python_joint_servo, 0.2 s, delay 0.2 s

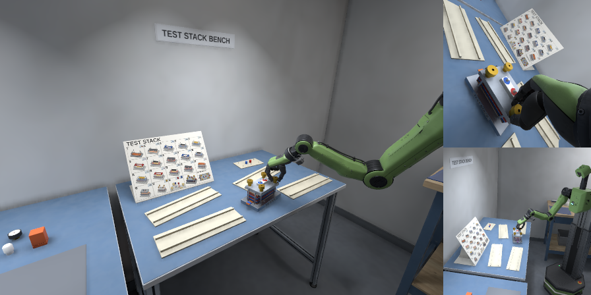R joints 20 13 94 -78 2, 585 -281 110, -2 -19 -98, 99 -10 0, 17, tips 13 30 124, 24 60 125, 5 63 125, -10 40 61. Torso joints 790. Base. Camera 539 613 559, 31 -89 -32, -94 -33 1
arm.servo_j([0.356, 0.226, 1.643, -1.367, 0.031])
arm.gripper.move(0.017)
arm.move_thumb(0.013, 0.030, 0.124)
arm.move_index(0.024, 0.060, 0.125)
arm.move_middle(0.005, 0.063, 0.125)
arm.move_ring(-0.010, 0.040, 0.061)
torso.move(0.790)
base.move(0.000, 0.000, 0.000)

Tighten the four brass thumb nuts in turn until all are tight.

arm.servo_j([0.356, 0.251, 1.643, -1.403, 0.386])
arm.gripper.move(0.002)
arm.move_thumb(0.021, 0.068, 0.105)
arm.move_index(0.020, 0.043, 0.118)
arm.move_middle(0.005, 0.043, 0.115)
arm.move_ring(-0.010, 0.041, 0.057)
